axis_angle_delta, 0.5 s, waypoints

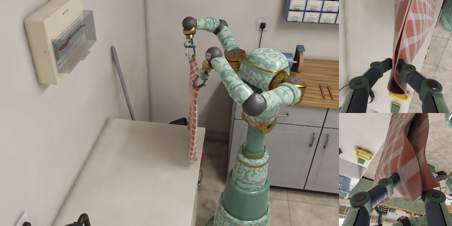R 204 -296 1374, 28 49 -82, -96 22 -19, 0, tips 0 0 96, 0 9 99. L 341 -83 1374, 21 -32 -93, -73 58 -36, 0, tips 0 4 99, 0 -6 99. Camera 1179 923 2169, -46 -67 -58, -82 57 -1

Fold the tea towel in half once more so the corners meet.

right position: 0.0 0.0 0.0; thumb: 0.0 1.9 -1.3; index: 0.0 -3.3 -2.4
left position: 0.0 0.0 0.0; thumb: 0.0 -2.5 -1.7; index: 0.0 3.2 -2.4
